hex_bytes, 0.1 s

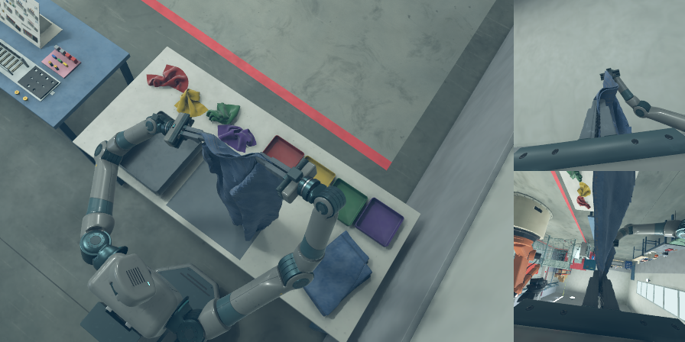R 71 1130 451, -71 33 62, -65 2 -76, 5. L -108 1285 587, 82 -41 -40, -43 1 -90, 5. Base. Camera 2976, 5 94 34, 100 -5 0

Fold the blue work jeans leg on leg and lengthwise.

7E78537D27F68067F1F258A883F8037CD7247F9F2D800800800
